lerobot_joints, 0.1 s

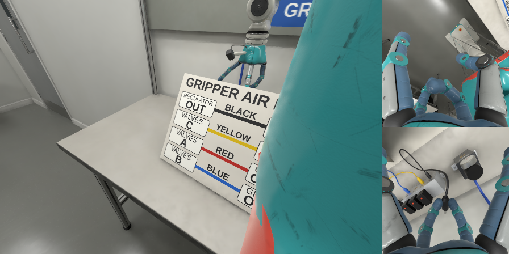R joints 5 116 -49 107 107 -44 77, 240 -614 221, -2 -3 -100, 21 -98 2, 96, tips 0 -95 109, 95 0 109, 0 14 125, -15 0 125. L joints 112 32 -58 73 -69 114 -16, 415 46 601, 0 0 -100, 0 -100 0, 50, tips 0 32 123, 73 0 123, 0 -32 123, 17 0 79. Torso joints 661. Base. Head -57 35. Camera 123 -74 412, 44 -69 -58, -84 -54 0
{"right_j1.pos": 5.1, "right_j2.pos": 115.7, "right_j3.pos": -49.2, "right_j4.pos": 107.3, "right_j5.pos": 107.1, "right_j6.pos": -44.4, "right_j7.pos": 77.2, "right_grip.pos": 76, "right_thumb_x.pos": 0.0, "right_thumb_y.pos": -94.7, "right_thumb_z.pos": 108.7, "right_index_x.pos": 95.0, "right_index_y.pos": 0.0, "right_index_z.pos": 109.1, "right_middle_x.pos": 0.0, "right_middle_y.pos": 14.5, "right_middle_z.pos": 125.0, "right_ring_x.pos": -14.5, "right_ring_y.pos": 0.0, "right_ring_z.pos": 124.9, "left_j1.pos": 112.4, "left_j2.pos": 31.7, "left_j3.pos": -58.1, "left_j4.pos": 73.4, "left_j5.pos": -69.2, "left_j6.pos": 114.3, "left_j7.pos": -16.1, "left_grip.pos": 40, "left_thumb_x.pos": 0.0, "left_thumb_y.pos": 31.6, "left_thumb_z.pos": 123.1, "left_index_x.pos": 72.8, "left_index_y.pos": 0.0, "left_index_z.pos": 123.1, "left_middle_x.pos": 0.0, "left_middle_y.pos": -31.6, "left_middle_z.pos": 123.3, "left_ring_x.pos": 17.1, "left_ring_y.pos": 0.0, "left_ring_z.pos": 79.4, "t1.pos": 661.1, "forward.pos": 0.0, "left.pos": 0.0, "turn_left.pos": 0.0, "pan.pos": -57.2, "tilt.pos": 35.4}

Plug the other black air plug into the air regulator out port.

{"right_j1.pos": 4.5, "right_j2.pos": 114.1, "right_j3.pos": -49.5, "right_j4.pos": 107.4, "right_j5.pos": 105.2, "right_j6.pos": -43.0, "right_j7.pos": 78.5, "right_grip.pos": 64, "right_thumb_x.pos": 0.0, "right_thumb_y.pos": -95.5, "right_thumb_z.pos": 108.1, "right_index_x.pos": 95.0, "right_index_y.pos": 0.0, "right_index_z.pos": 109.7, "right_middle_x.pos": 0.0, "right_middle_y.pos": 2.2, "right_middle_z.pos": 119.2, "right_ring_x.pos": -1.7, "right_ring_y.pos": 0.0, "right_ring_z.pos": 119.0, "left_j1.pos": 112.4, "left_j2.pos": 31.7, "left_j3.pos": -58.1, "left_j4.pos": 73.3, "left_j5.pos": -69.2, "left_j6.pos": 114.3, "left_j7.pos": -16.1, "left_grip.pos": 39, "left_thumb_x.pos": 0.0, "left_thumb_y.pos": 31.8, "left_thumb_z.pos": 123.0, "left_index_x.pos": 72.8, "left_index_y.pos": 0.0, "left_index_z.pos": 123.1, "left_middle_x.pos": 0.0, "left_middle_y.pos": -31.3, "left_middle_z.pos": 123.3, "left_ring_x.pos": 17.0, "left_ring_y.pos": 0.0, "left_ring_z.pos": 79.4, "t1.pos": 661.1, "forward.pos": 0.0, "left.pos": 0.0, "turn_left.pos": 0.0, "pan.pos": -57.2, "tilt.pos": 35.4}
